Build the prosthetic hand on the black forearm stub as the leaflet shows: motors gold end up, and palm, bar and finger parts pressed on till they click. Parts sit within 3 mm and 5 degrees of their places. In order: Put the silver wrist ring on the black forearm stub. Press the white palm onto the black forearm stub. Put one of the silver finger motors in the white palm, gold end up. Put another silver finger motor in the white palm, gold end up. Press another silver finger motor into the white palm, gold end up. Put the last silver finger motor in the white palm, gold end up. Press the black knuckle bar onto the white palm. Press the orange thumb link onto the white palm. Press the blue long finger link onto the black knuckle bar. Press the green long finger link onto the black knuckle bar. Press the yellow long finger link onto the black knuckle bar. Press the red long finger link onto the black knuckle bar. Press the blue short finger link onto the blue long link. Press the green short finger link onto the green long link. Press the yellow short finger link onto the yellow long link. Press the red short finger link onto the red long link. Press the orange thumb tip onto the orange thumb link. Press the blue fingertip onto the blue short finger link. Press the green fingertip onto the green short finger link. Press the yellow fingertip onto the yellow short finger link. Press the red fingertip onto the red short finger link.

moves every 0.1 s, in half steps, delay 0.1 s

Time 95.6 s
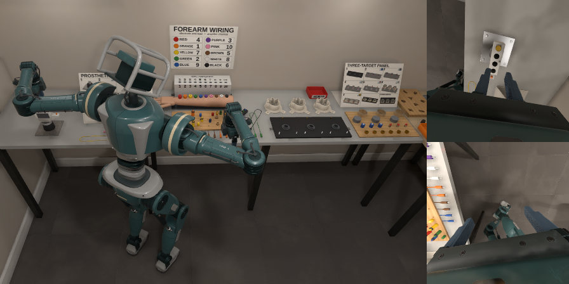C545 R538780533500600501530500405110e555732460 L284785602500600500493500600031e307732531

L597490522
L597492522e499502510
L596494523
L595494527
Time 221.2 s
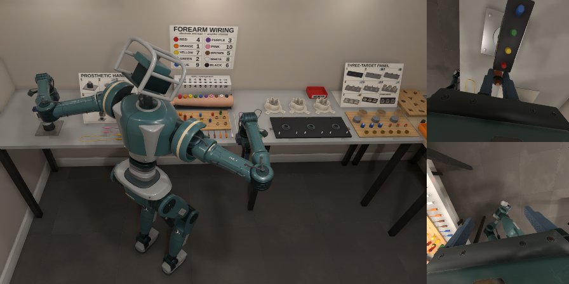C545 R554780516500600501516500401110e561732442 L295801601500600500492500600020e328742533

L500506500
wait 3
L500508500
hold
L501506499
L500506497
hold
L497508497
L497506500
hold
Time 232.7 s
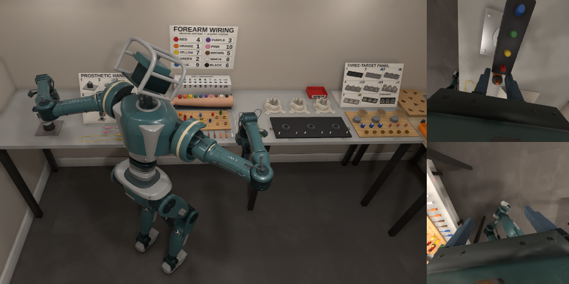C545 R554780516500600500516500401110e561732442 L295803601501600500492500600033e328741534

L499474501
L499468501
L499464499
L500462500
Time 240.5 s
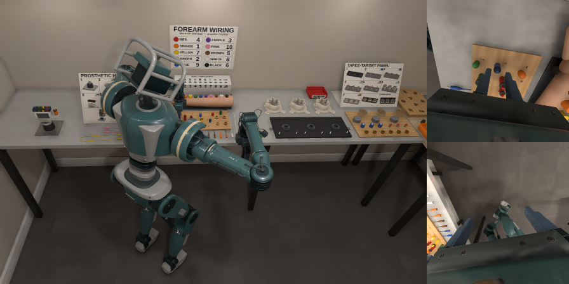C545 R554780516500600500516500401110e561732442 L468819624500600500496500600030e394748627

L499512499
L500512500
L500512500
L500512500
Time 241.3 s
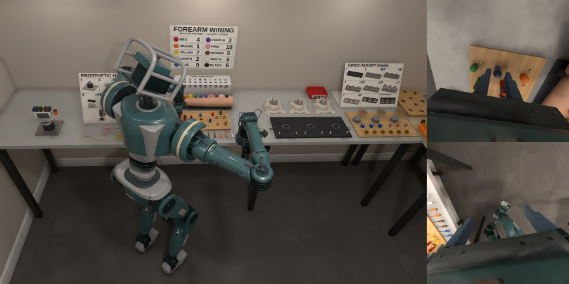C545 R554780516500600500516500401110e561732442 L468823624500600500496500600030e395750627

L500512500
L501510499
L500510500
L500510500
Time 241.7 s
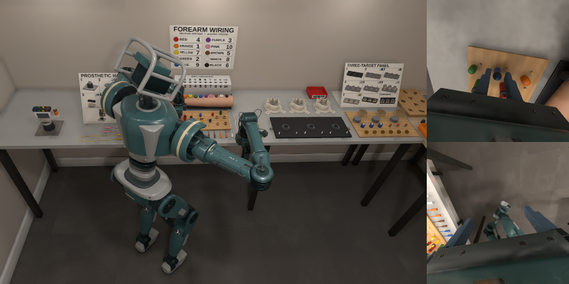C545 R554780516500600500516500401110e561732442 L468826624500600500496500600030e395751626

L500508500
L500506500
hold
L500502500
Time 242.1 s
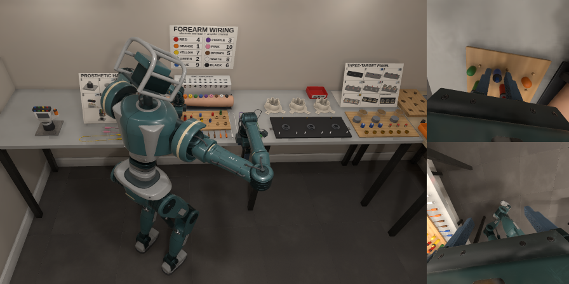C545 R554780516500600500516500401110e561732442 L468828624500600500496500600030e395752626

hold
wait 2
L500500500501500499471
hold
hold
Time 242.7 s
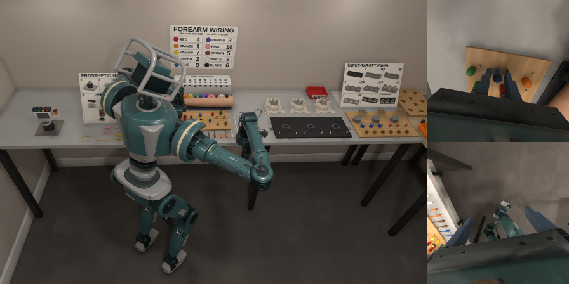C545 R554780516500600500516500401110e561732442 L468828624501600500496500600024e395752626

hold
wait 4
L500496500
L500490500
L500482500
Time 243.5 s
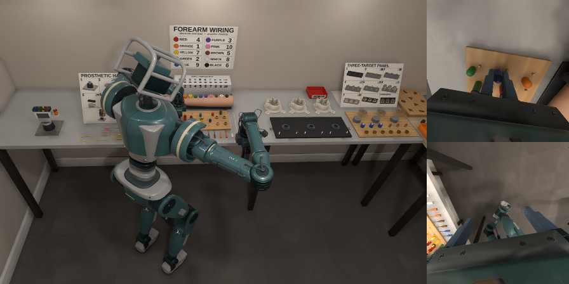C545 R554780516500600500516500401110e561732442 L468828624501600500496500600017e395752626

L500478500
L500476500
L500478500
L499482501
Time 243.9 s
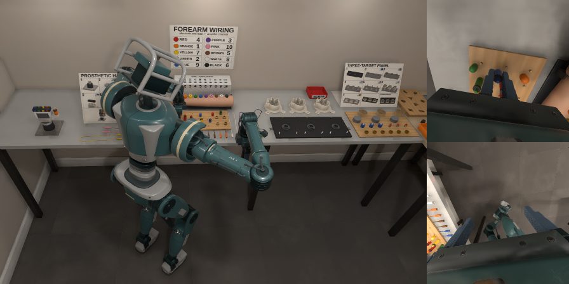C545 R554780516500600500516500401110e561732442 L468823624501600500496500600017e394750626

L499484501
L500476500
L500464500
L494446500
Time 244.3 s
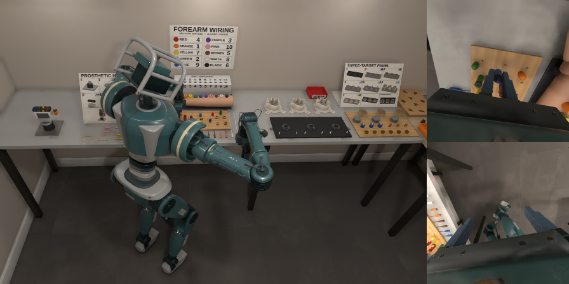C545 R554780516500600500516500401110e561732442 L468819624501600500496500600017e394749627

L484434498499500501500
L462434498e462462498
L441442497
L424452497
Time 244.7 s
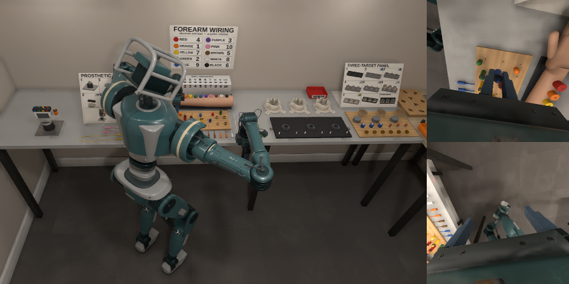C545 R554780516500600500516500401110e561732442 L464806624501600500496500600017e389742627

L415460497
L414462498
L415462497
L414464498
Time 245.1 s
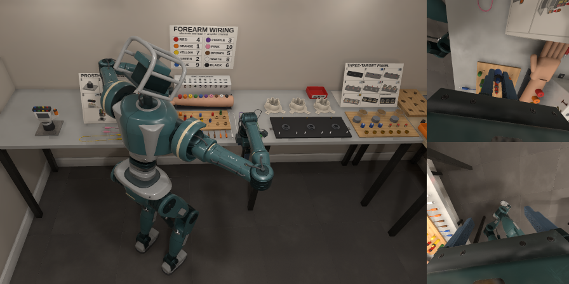C545 R554780516500600500516500401110e561732442 L446797623501600500496500600017e371737622

L409464499
L407466499
L408468501
L409474505
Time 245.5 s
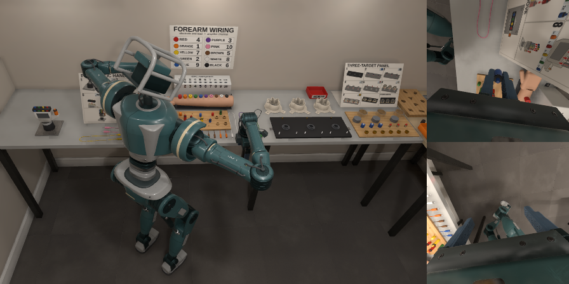C545 R554780516500600501516500401110e561732442 L427789623501600500496500600017e353733611

L411476509
L409478508
L407480508e447500420
L404482505
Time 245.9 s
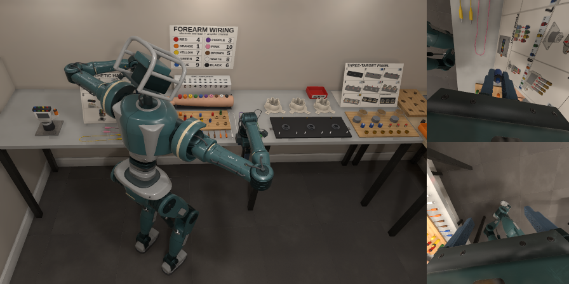C545 R554780516500600501516500401110e561732442 L408783625501600500497500600017e339731595

L405482504
L405484501e468500422
L404486499
L405488495500498500500
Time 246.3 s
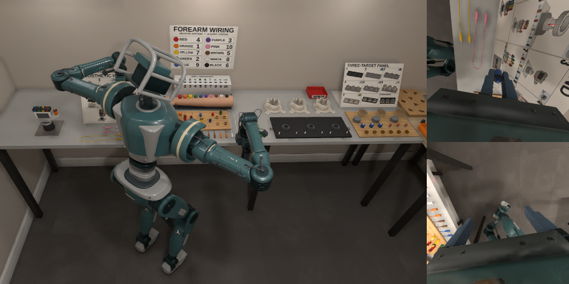C545 R554780516500600501516500401110e561733442 L387780625501600500497500600017e330731577

L407492491e483502429
L407496485
L407498482
L408500478500498503500e495506435
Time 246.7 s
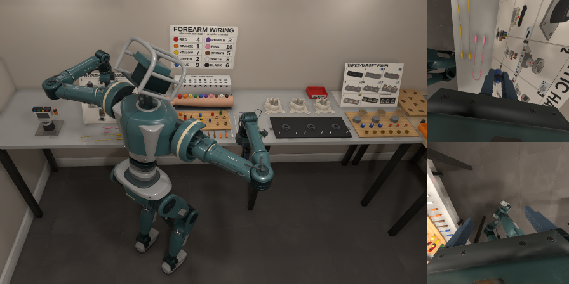C545 R554780516500600501516501401110e561732442 L367778624501600500496500600017e326731561

L408500475
L408500475500498500500
L408500475500498500500
L410498477e503504458
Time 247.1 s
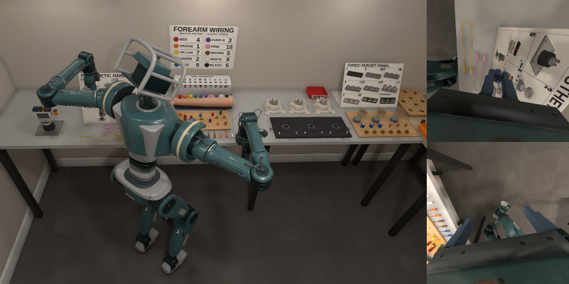C545 R554780516500600500516500401110e561732442 L347778619501600500495500600017e325732547

L410496477499498501500
L410496477
L411498478
L410500480501498501500e503502483
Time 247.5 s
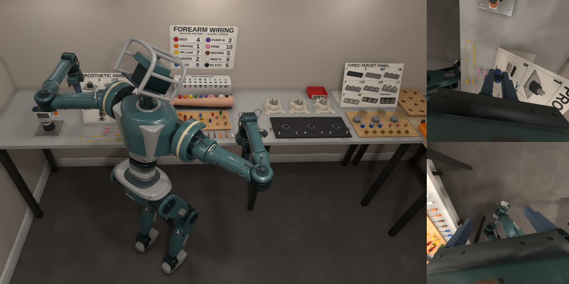C545 R554780516500600500516500401110e561732442 L328777614501600500493501600017e326732540

L408502478
L408504475
L408504475
L407506477e499502507
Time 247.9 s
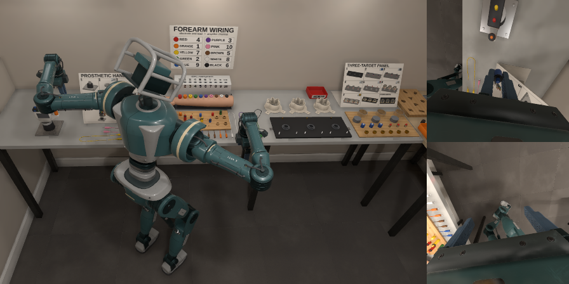C545 R554780516500600501516500401110e561733442 L308777609501600500493500600017e327732537

L407508477
L407508474
L410506474
L415506477
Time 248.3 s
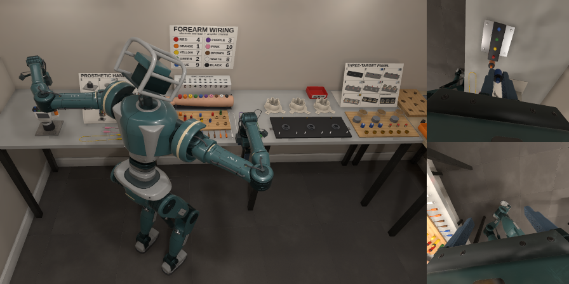C545 R554780516500600501516500401110e561733442 L288779604501600500493500600017e326731540

L427506480
L444504485
L460502491
L480502497
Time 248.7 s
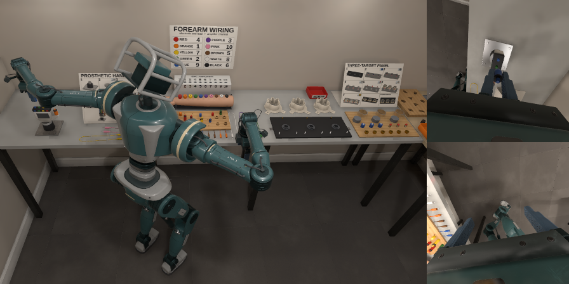C545 R554780516500600501516500401110e561733442 L272780599501600500492500600017e325730546

hold
L500500500
hold
hold
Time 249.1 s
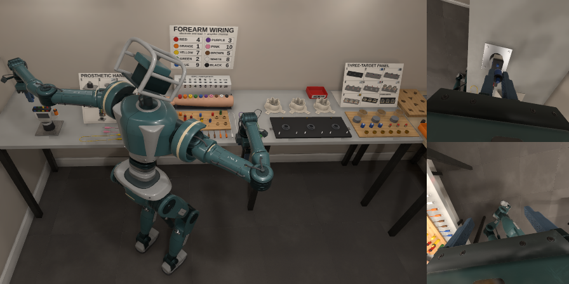C545 R554780516500600500516500401110e561733442 L270780599500600500493500600017e325730548

hold
Re499488499 L500504500
L499510501500498500500
L497516500
L499522499
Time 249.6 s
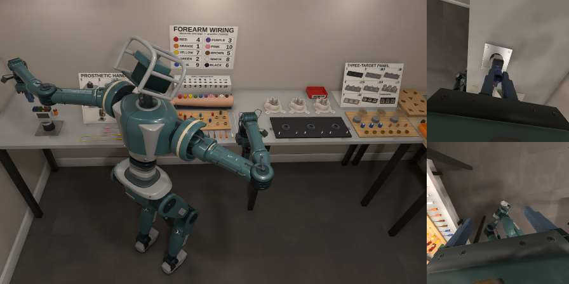C545 R554780516500600501516500401110e561731442 L270781599500600500492500600017e325729548

L500522497
L501522499
L500518500
L499512501
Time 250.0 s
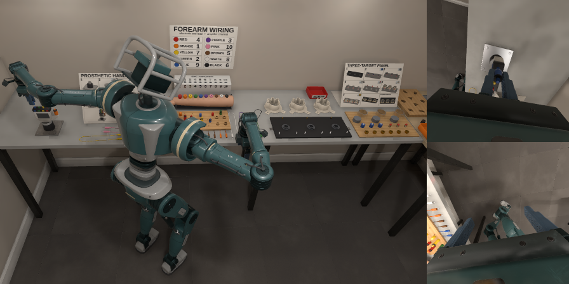C545 R554780516500600500516500401110e561731442 L270786598500600500492500600017e325732548

L499506501
hold
hold
hold
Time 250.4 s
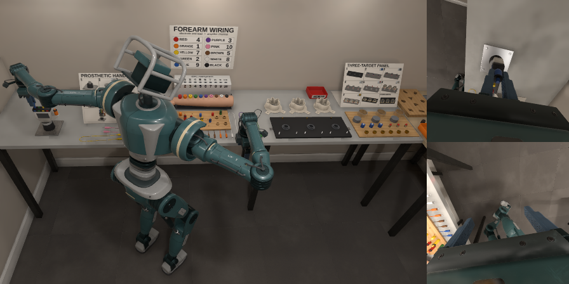C545 R554780516500600500516500401110e561731442 L269787599500600500492500600017e325732548

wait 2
L501502501
hold
L501504501
L500504500
L500506500
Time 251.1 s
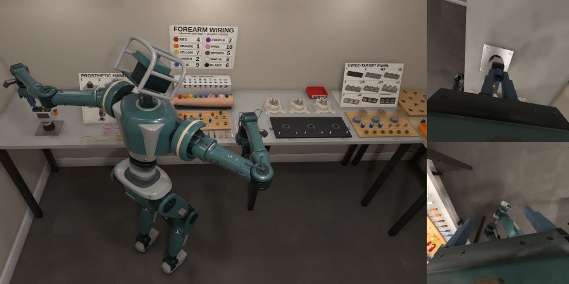C545 R554780516500600500516500401110e561731442 L270788599500600500492500600017e325733548

L500506500
L500506500
L500506500
L500506500
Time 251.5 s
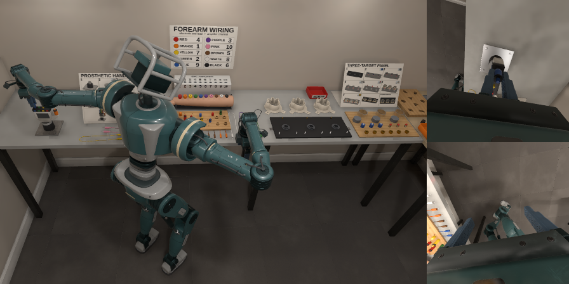C545 R554780516500600500516500401110e561731442 L270789599500600500492500600017e325733548

L500508500
L500508500
L500506500
L500506500
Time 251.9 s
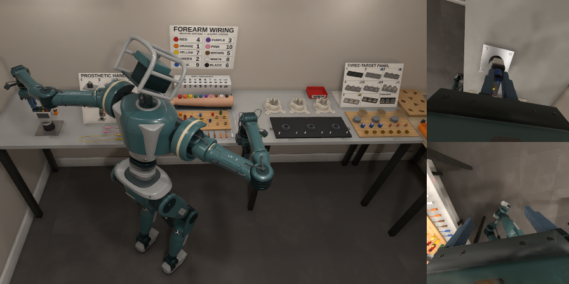C545 R554780516500600500516500401110e561731442 L270791599500600500492500600017e325734548

L500506500
L500506500
L500508500
L500510500
L500502500
hold
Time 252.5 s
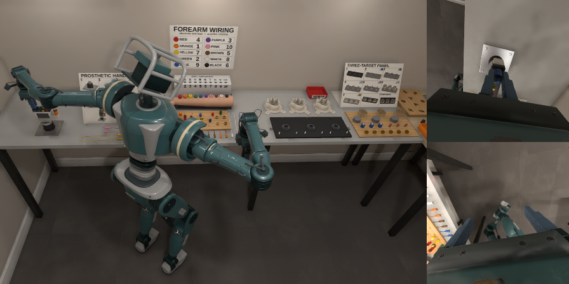C545 R554780516500600501516501401110e561731442 L270791599500600500492500600017e325734548

hold
hold
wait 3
L499500501
hold
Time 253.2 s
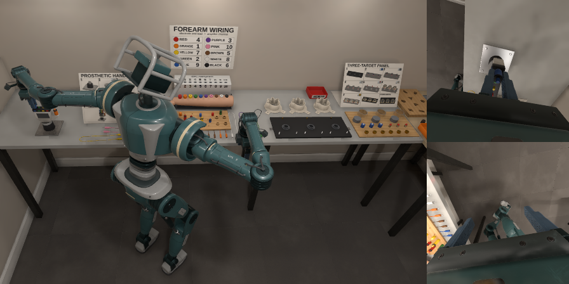C545 R554780516500600501516500401110e561731442 L270791599501600500492500600017e325734548

hold
hold
hold
L500498500
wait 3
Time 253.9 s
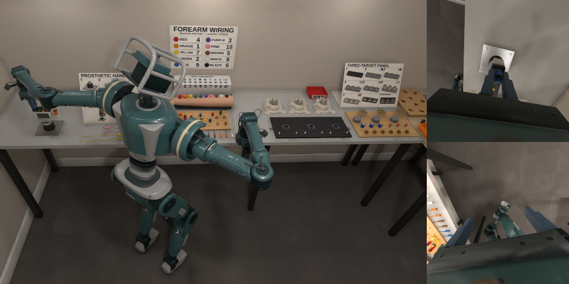C545 R554780516500600500516500401110e561731442 L270791599501600500492500600017e325734548

L500496500
hold
L500500500
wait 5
L500500500500500500515
L500500500500500500512
hold
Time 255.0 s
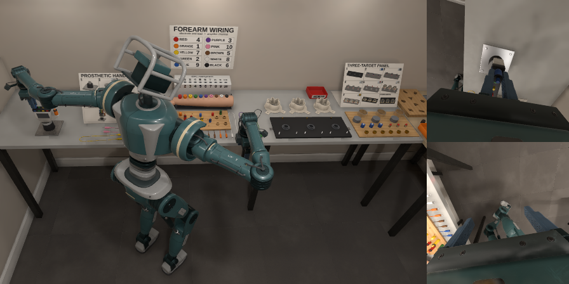C545 R554780516500600500516500401110e561731442 L270791599501600500492500600018e325734548

hold
hold
hold
L500492500
L500486500
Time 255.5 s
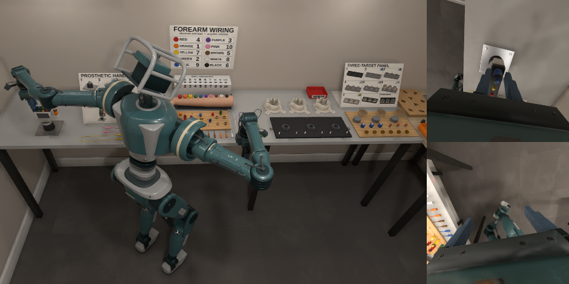C545 R554780516500600500516500401110e561731442 L270791599500600500492500600029e325734548

L499478499
L497474500
L499476501
L500480500
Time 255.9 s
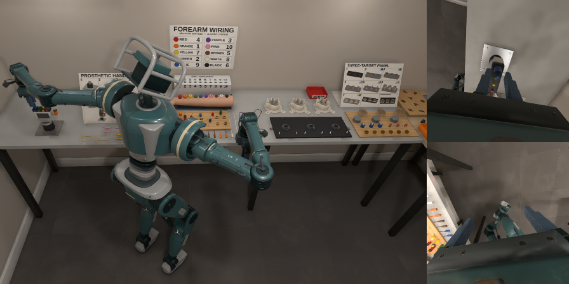C545 R554780516500600500516500401110e561731442 L269786599500600500492500600029e325732548

L500474500
L506468500
L528468506
L555472513
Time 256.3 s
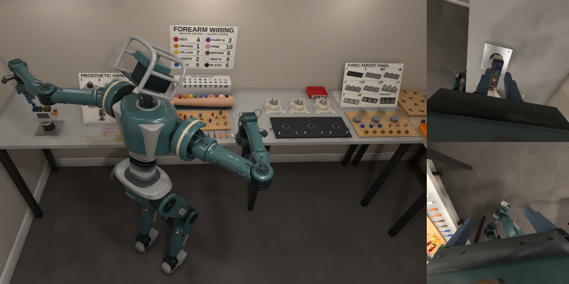C545 R554780516500600500516500401110e561731442 L271781599500600500492500600029e325729548

L575482519
L585492523e503504466
L590496526
L593496526
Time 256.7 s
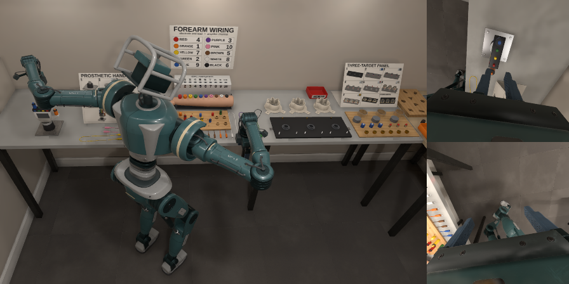C545 R554780516500600500516500401110e561731442 L287777603500600500492500600029e326727540

L595496525
L596498523e501504490
L597502525
L596504526
